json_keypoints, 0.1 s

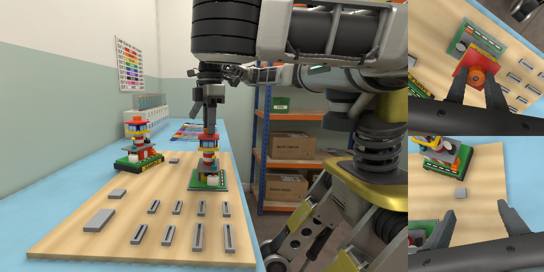R 458 -230 186, 49 8 -87, 17 -99 0, 66. L 382 -18 170, 1 0 -100, -37 93 0, 27. Base. Camera 349 543 274, 8 -97 -22, -100 -8 0
{"right": {"points": [399.3, -239.6, 289.8, 451.0, -187.2, 185.7, 465.7, -272.2, 185.9]}, "left": {"points": [380.9, -17.8, 290.4, 373.0, 3.9, 170.4, 390.2, -39.4, 170.5]}, "base": [0.0, 0.0, 0.000]}

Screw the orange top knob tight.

{"right": {"points": [399.3, -239.6, 289.7, 451.0, -187.2, 185.6, 465.7, -272.2, 185.9]}, "left": {"points": [380.9, -18.0, 290.4, 374.1, 1.3, 170.4, 388.8, -37.1, 170.4]}}
